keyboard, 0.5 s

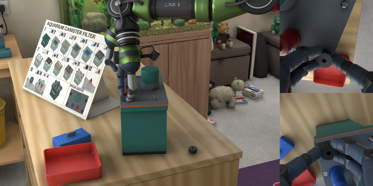R -55 466 1225, 12 99 -6, 99 -12 -2, 13, tips 0 -15 143, 12 14 145, -12 16 146. L -41 467 1048, -6 99 10, 26 12 -96, 12, tips 0 15 143, 12 -14 145, -12 -15 145. Base. Camera 672, -1 40 92, 100 2 0

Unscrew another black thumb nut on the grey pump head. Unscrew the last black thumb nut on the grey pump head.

R> a1 r1 x13 thumb 0 -18 11 index 0 15 8 middle 0 16 9 L> x12 thumb 0 19 14 index 0 -16 10 middle 0 -16 10
